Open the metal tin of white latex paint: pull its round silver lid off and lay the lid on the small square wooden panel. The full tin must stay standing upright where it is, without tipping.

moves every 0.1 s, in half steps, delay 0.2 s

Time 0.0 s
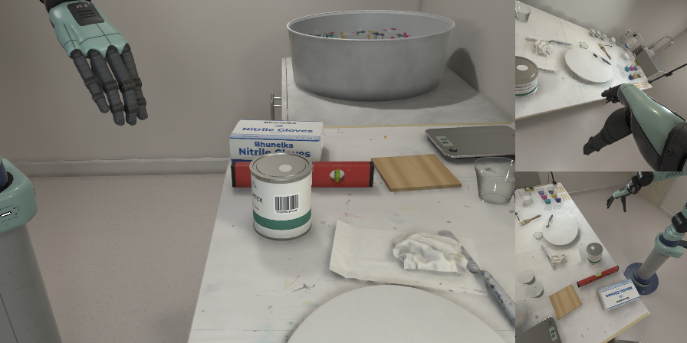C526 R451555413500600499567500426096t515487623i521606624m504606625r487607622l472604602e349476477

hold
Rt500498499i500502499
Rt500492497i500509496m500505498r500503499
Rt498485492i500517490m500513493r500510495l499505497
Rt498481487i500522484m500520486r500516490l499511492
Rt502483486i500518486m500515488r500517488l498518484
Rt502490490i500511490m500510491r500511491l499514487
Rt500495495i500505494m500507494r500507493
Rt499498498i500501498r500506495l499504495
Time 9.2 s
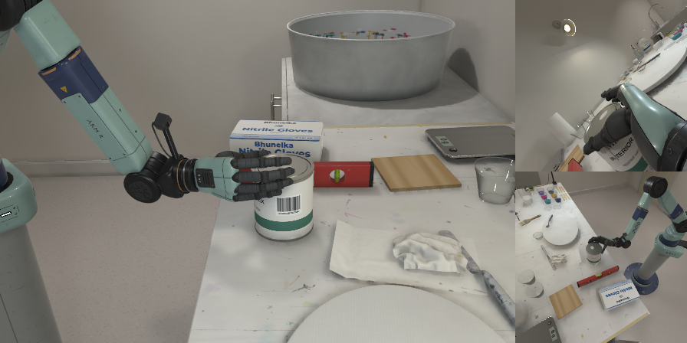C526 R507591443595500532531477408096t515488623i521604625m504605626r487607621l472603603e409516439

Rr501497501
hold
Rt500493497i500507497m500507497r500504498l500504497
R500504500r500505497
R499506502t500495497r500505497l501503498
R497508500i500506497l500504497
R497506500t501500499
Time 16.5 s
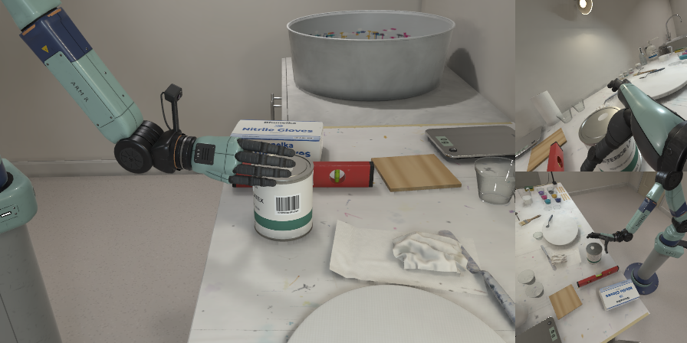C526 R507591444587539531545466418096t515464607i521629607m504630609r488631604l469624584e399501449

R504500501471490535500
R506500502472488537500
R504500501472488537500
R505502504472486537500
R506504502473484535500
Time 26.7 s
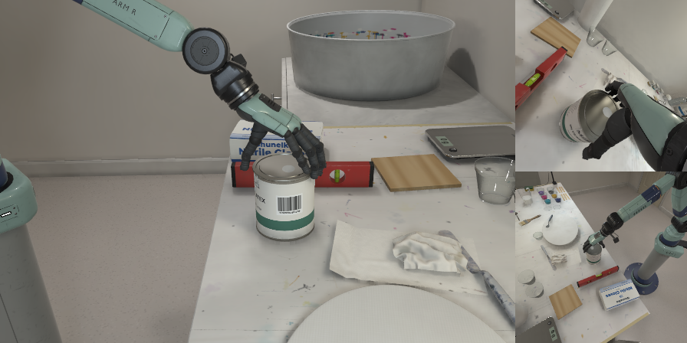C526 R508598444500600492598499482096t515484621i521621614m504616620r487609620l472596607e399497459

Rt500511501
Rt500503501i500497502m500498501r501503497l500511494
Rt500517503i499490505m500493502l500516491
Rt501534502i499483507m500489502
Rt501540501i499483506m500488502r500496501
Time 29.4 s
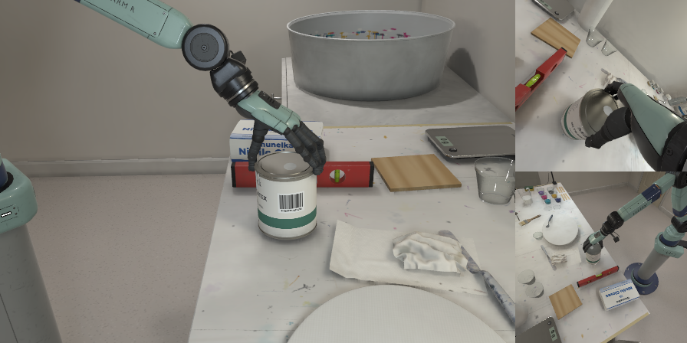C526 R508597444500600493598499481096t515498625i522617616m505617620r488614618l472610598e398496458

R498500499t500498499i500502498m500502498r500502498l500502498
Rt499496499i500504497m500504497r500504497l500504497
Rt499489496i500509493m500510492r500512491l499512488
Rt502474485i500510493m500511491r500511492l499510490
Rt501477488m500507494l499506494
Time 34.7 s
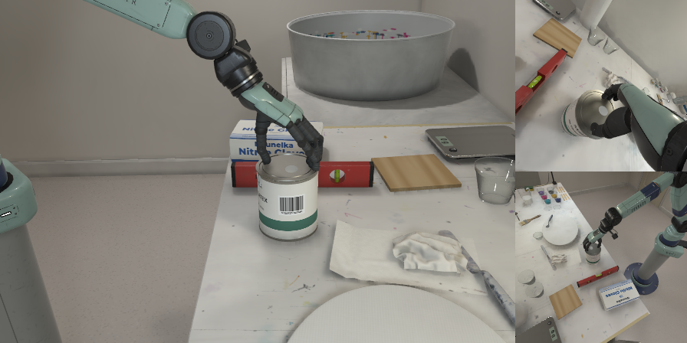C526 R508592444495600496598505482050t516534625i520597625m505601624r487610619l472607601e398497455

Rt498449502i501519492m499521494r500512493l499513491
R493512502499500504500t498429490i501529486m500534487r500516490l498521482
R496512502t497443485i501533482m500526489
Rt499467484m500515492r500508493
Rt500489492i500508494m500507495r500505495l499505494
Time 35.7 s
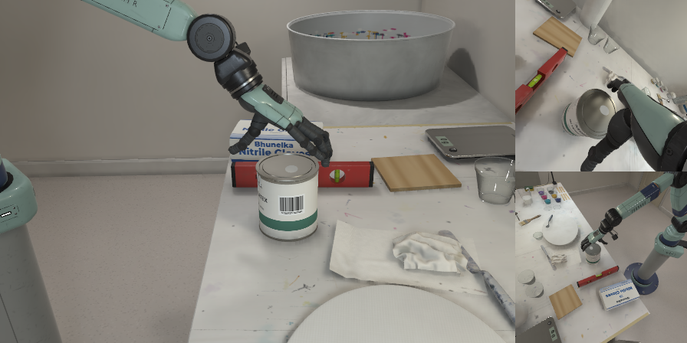C526 R508594444494600495598505481096t515465608i521628609m504628610r487628606l470621588e398497456

R504520498
hold
R501504498
hold
Rt500503503i500497503m500497503r500497503l500501500
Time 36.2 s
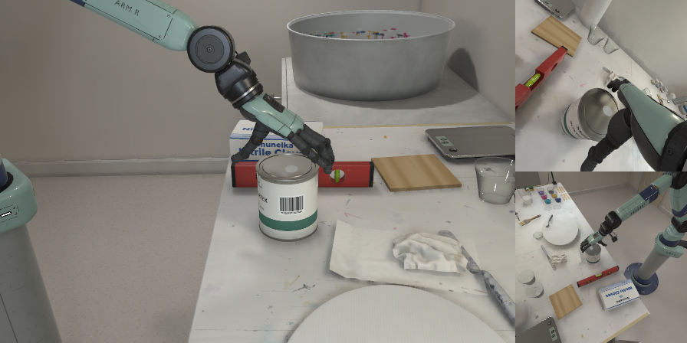C526 R509598444497600495598502481096t515465608i521628609m504628610r487628606l470621588e399498456

Rt500506504i500496502m500499500
Rt500503502i500497502m500498502
Rt500507504i500496502m500498500
Rt500500501i500497503m500497504r500496504l501498502
Rt500506506i500490508m500489509r500489509l501492508
Rt500508506i500490508r500488509
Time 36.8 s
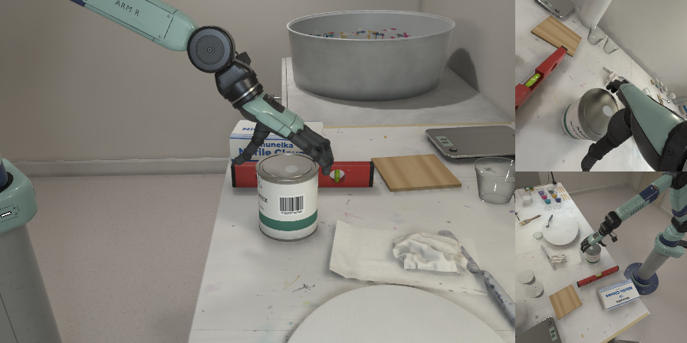C526 R509598444497600495598502481096t515472613i521622613m504624613r487624611l471620589e399498456

Rt500509505i500488508m500488508r500487508l501492508
Rt500506503i500500499m500487506r500486505l501490508
Rt500504502m500500499r500487503l500490508
Rt500504503m500502498r500498501l500491506
Rt500507504r500503499l500490506
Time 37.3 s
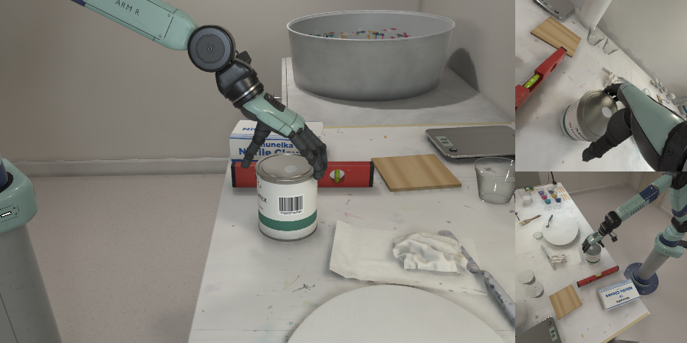C526 R509597443497600495598502481096t515481619i521617617m504612622r487607620l472607601e399498456

Rt500509504
Rt500514503i500501500
Rt500512502r501502500l500493503
Rt500506502i500497502m500498501r501502499l500511493
Rt501520504i499489504m500494502r501501500l500514492
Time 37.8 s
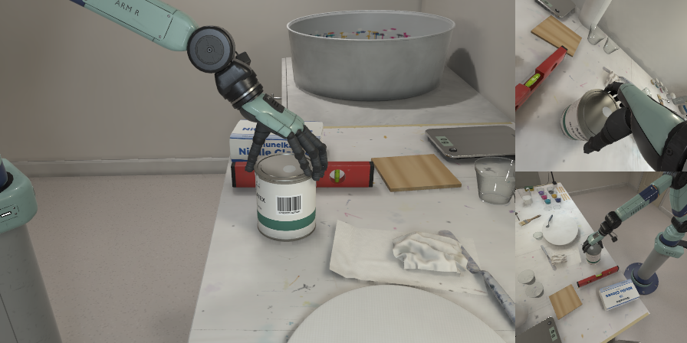C526 R509598444497600495598502481096t515492624i521619616m504615620r487610619l472596607e399498456

Rt501537502i499482505m500489502
Rt501544502i499483505m500489502r500497501
Rt501545501i499481506m500487503r500494502l500498501
Ri499480507m501486503
Rm501485503
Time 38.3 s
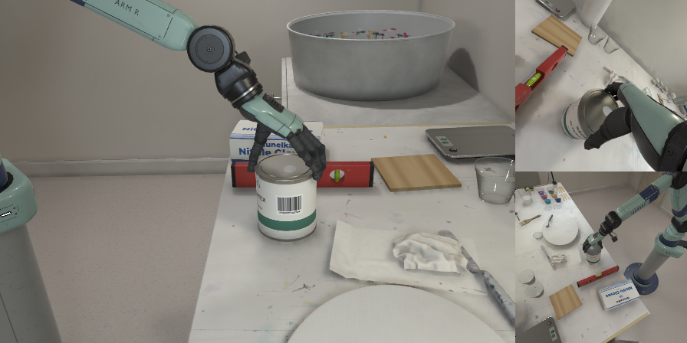C526 R509598444496600495598503481096t516495625i521616617m503614621r488611619l472609599e399498456

hold
hold
R501490498t498541500i499479506
R501482498
R501480498
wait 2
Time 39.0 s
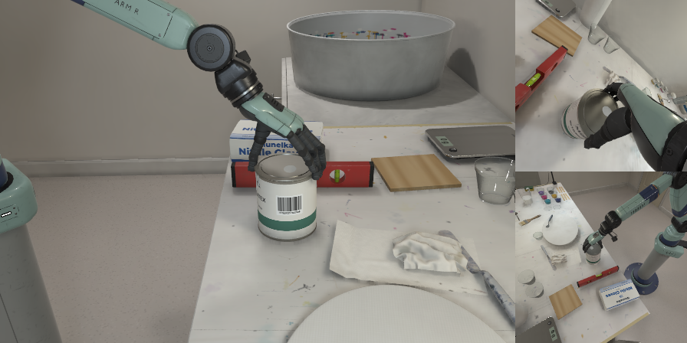C526 R508597443496600495598503481096t516496625i522615618m504614621r487610620l472607600e399498456

Rt498541500r501494502
hold
hold
R502496501
hold
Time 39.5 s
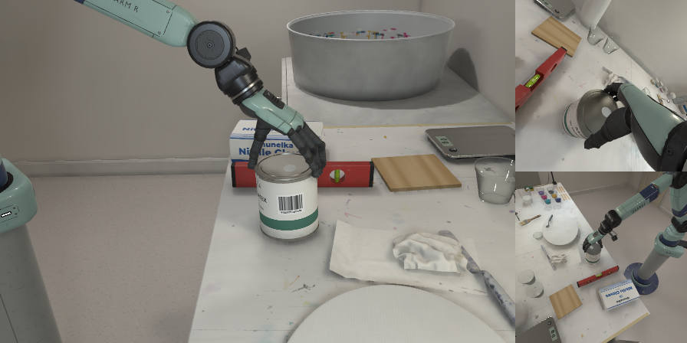C526 R509596443496600495598503481096t516495625i522614618m504613622r487609620l472607600e399498455

R500502500
R498512499t498532502i498486505m501490502r501497501
Rt499511502i499495502m500497501r500499500
Rt500499499i500501499m500501499r500501499l500501499
Rt501497498i500502498m500502498r500502499l500503498
Rt501498499i500501499
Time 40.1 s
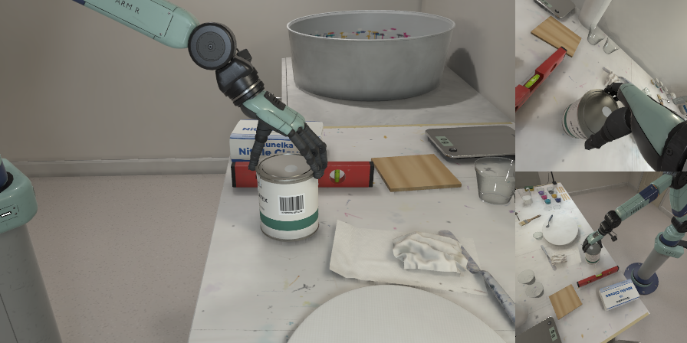C526 R509597443496600495598503481096t515494624i522617617m503615621r487611619l472607600e399498456

hold
Rt500494498i500505496m500504496r500508494l500507494
Rt500484493i500512490m500510491r501515489l499511490
Rt500477487i499514488m501511489r501512490
Rt501480488i499508494m501509492r500508493l498508492
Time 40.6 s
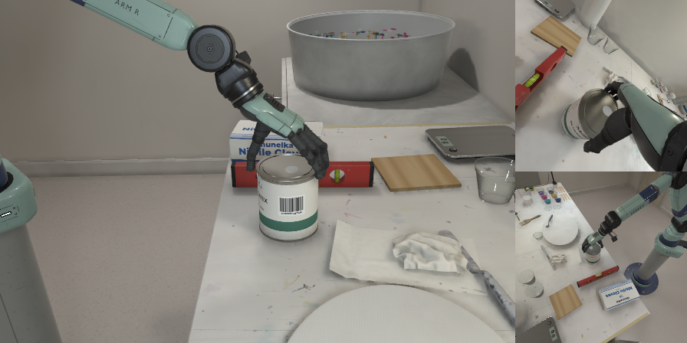C526 R509597443497600495598502481096t515487622i522623612m503621616r487620614l472615594e399498456

Rt498488491i499501500m501503498r500504496
Rt499496495i500496504l499503497
hold
Rt500499499
hold
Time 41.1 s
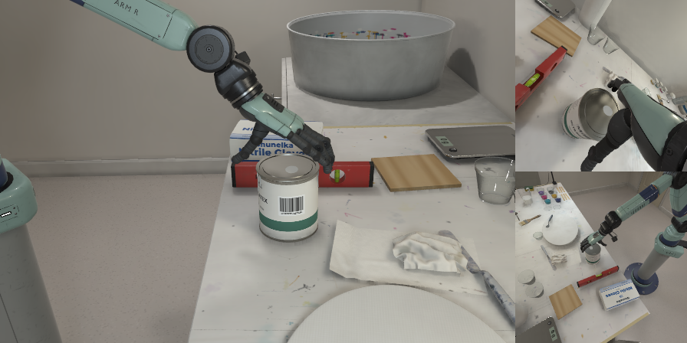C526 R509597443497600495598502481096t515466608i521628609m504629610r488629606l470624585e399498456

hold
R501504498498500496500
R501506498495500494500t501503503i500497502m500497503r500497503l501498503
R500504500495500494500t501505504m500499501
R500502500t500502502m500497502
Rt500506503i500496502
Rt500499499i500500501
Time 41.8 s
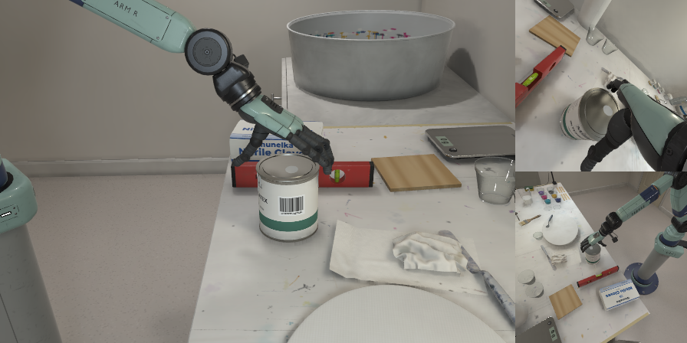C526 R509598443500600493598499481096t515469611i521625611m504627611r488626608l470622588e399497458

Rt500504502i500498501r500495504l501496504
Rt500498499i500498502m500496503l501497504
Rt500506505i500488509m500489509r500488509l501490509
Rt500508506i500490508r500488508l501490509
Rt500509506i500488508m500489508r500487508l500488509
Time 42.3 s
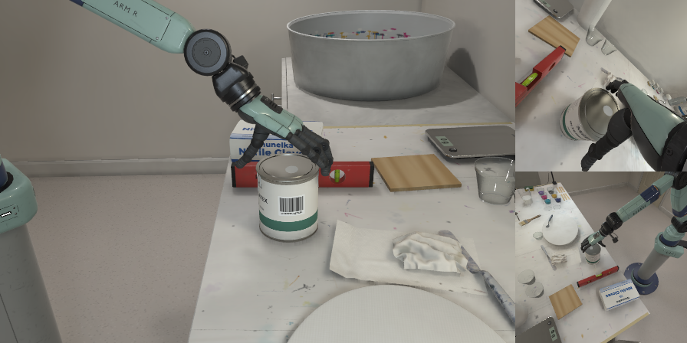C526 R509598443500600492598499481096t515471612i521622613m504623614r488622612l471619591e399497458

Rt500506504i500500499m500491505r500487504l500487508
R497504500500500500500t500505503i500501498m500501499r500487502l500488507
Rt500506503r500501499l500493504
Rt500511504l500496502
Rt500512504l500490503
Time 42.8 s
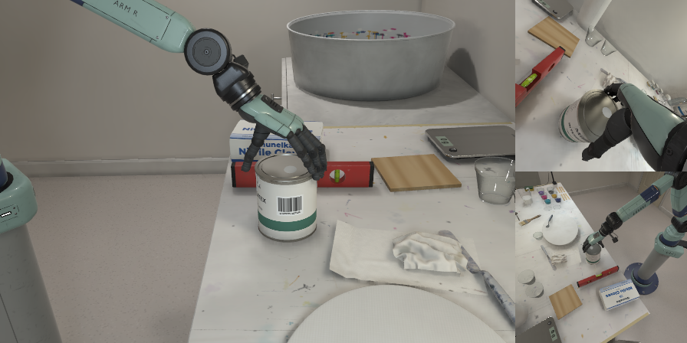C526 R509598443501600492598498481096t515482620i521617617m504613622r487605620l472599605e399497458

Rt500510503r500503499l500490503
Rt500502500i500497501m500497500l500507496
Rt500518503i499490504m500493502r500499500l500520490
Rt501534502i499483506m500489502r500497501
Rt501540501i499482506m500489503r500496501
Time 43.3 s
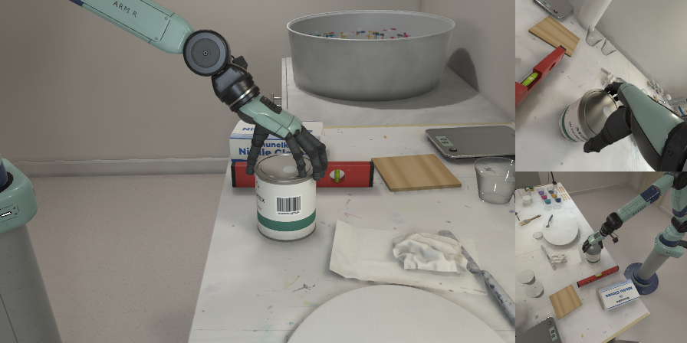C526 R509598443500600492598498481096t515491623i521617617m504615620r487611619l472595607e399497458

Rm500490502
Rt501542501i499476508m500484505r501496501l500496503
R501500498
Rt500542501m500484504
Rr501497501
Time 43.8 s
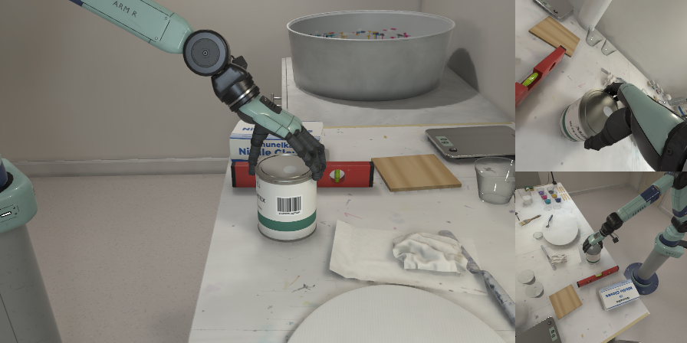C526 R509598443501600492598498481096t516494625i522615619m504612622r487609619l472606601e399497458

hold
hold
hold
Rm501486502r501496501
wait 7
Rt499544500i498477506
hold
hold
Rt499522503i499489504m501493501r501498501
Rt500499500i500500501m500499500r500499500
Rt500498499i500502499m500502499r500502499l500502498
Rt500496497i500503497m500504497r500504497l500504497
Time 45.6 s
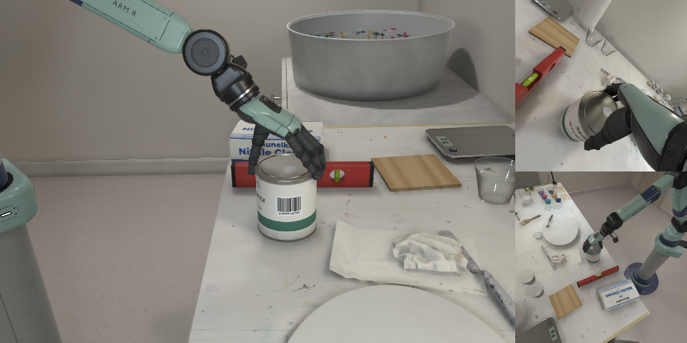C526 R509598443501600492598498481096t515492624i521616618m504613622r487610620l472605602e399497458

Rt500492496i500508493m500507494r500510493l500512490
R500500500t499479488i500514487m500511491r500514490l498516486
Rt498478487i500511490m500511491
Rt500485490i500504497m500508493r500510493
Rt500492493
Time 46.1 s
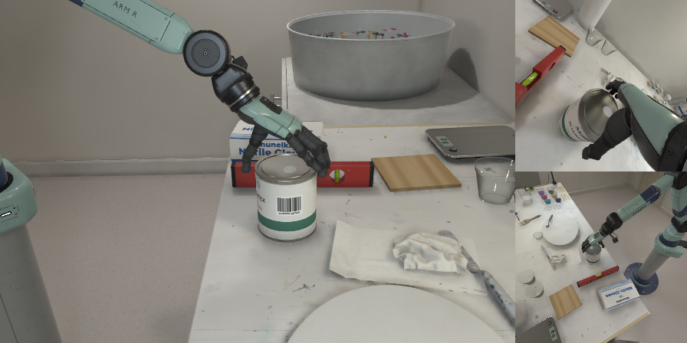C526 R509598443500600492598498481096t515474615i522629607m504624613r487623610l472617593e399497458

Rl499504496
R499498502
R496498502l499504496
R495498504t500502502i500498501r500497503l500501499
Rt500509506i499494503m500498501
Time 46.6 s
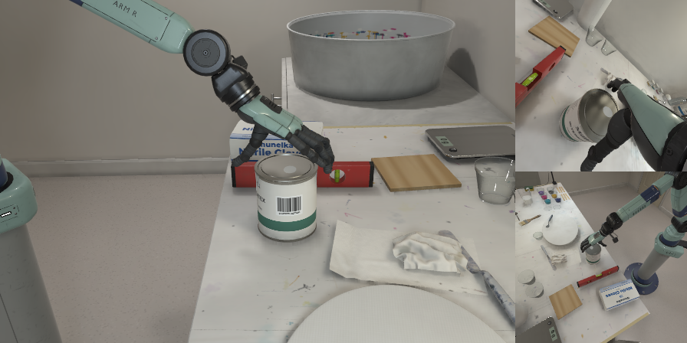C526 R509598443501600492598498481096t515466608i521628609m504628610r487628606l471622588e399497458

Rt500503502i500497501m500499500
Rt500510506i499494503m500497501
Rt501517509i500491505m500495502
Rt501521510i499489506m500494503
Rt501517507
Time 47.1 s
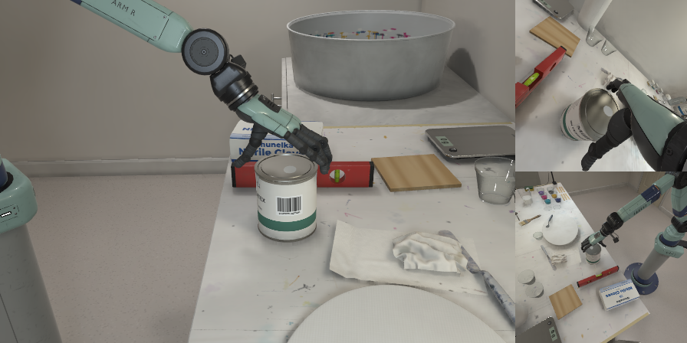C526 R508598443500600492598498481096t515481618i521619614m504624611r487626609l471622588e398497458

Rt499483491i500508497m500502501
Rt499484493m500494507r500488509l501489510
Rt499481491m500493508
Ri500502498m500489508r500487508l501489509
Rt500496498i500498501m500494504r500491504l501492506
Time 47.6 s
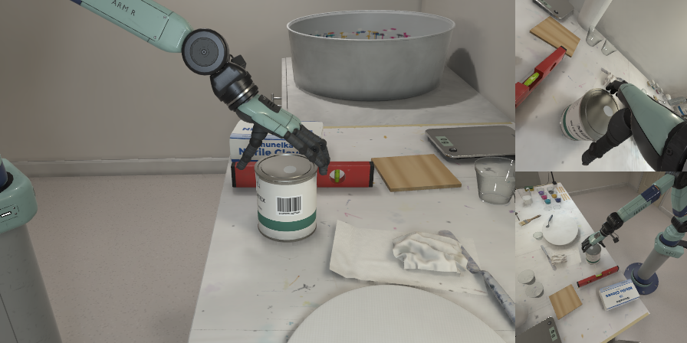C526 R508598443500600492598498481096t515474615i521625612m504619618r487617616l471614595e398497458

Rt500511506i500491505m500497500r500502499l500502499
Rt501525511i500485508m500494500
Rt502536512i500480508m500490500
Rt502531507r500500499
Rt501527502i499483505m500489503r501493502l500496503
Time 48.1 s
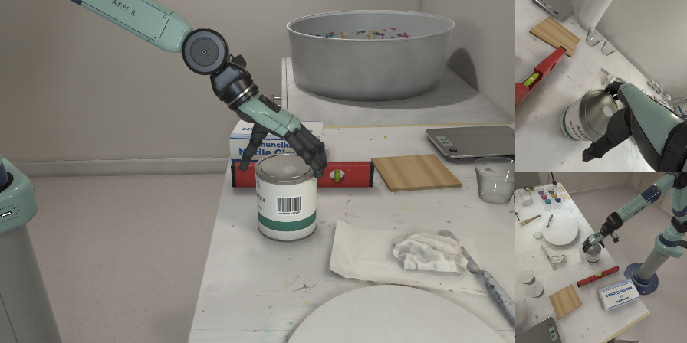C526 R509598443501600492598498481096t515491623i521614618m504614620r487616617l472612597e398497458

Ri499483506m500489504r501494502
Ri499482506m500488504r500497501
Rt500525502i499480507m501486504r500498501l500497502
R500478500t500526501i499479506m501486503l500497502
R499438502t500527501i499479506
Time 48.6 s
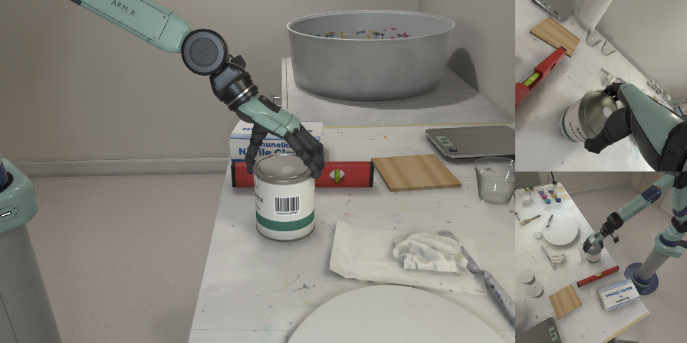C526 R508598443501600492598497482096t516495623i521613619m504612621r488610618l472608600e398497458

R500430503
R503452502t499531501i499482505r500499501l500499501
R502500501t500525500i500482505m500485501r500499501l500493504
R500514500t499481500i501501501m499495501r500486502l501490505
Rr500487502
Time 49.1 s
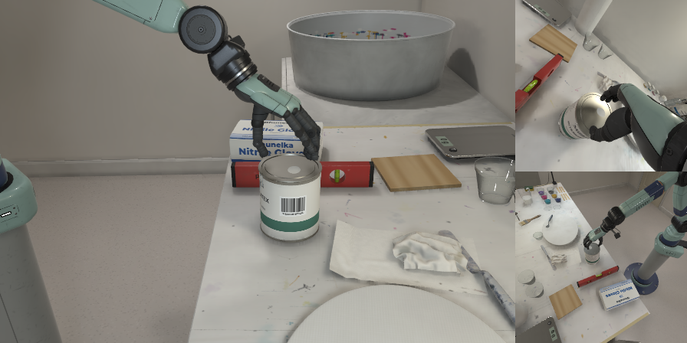C526 R508590444501600492598498481056t516523624i520592626m505597624r488608620l472604602e395494458

Rr500489501
Ri500503499m500501500l500497501
Rl500498501
R501500498496496495500t500488498i500510499m500512500r500512500l500507497
R501502498488488486500t500480494i500524491m500519495r500521494l500517490
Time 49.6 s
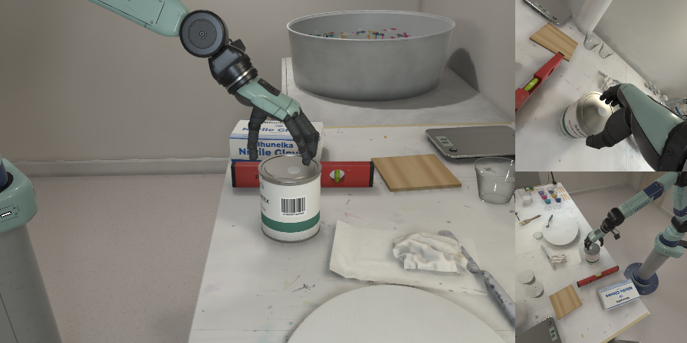C526 R508591444501600492598498481080t515499624i521594626m504594625r488595621l473595607e396495458

R501504498481482478500t501473490i500531484m500532485r500534483l497529477
R502506501478478476500t502473484
R503506500478478473500t500482487i500515489m500515490
R501506498478478473500t498492491i500506494m500507494
R497504500478478473500t498498496i500503497
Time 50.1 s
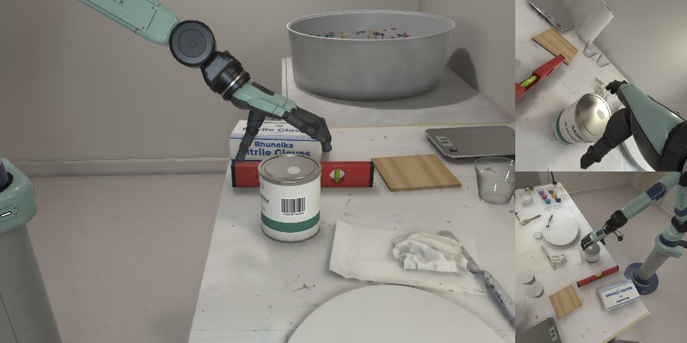C526 R510592443517597481598482495096t516465610i521627610m504627611r488630606l470624585e394493462

R494504501478478473500
R493504502475478476500t501500500
R495504504469478481500t501500500
R495506504464480485500
R496506505461482485500
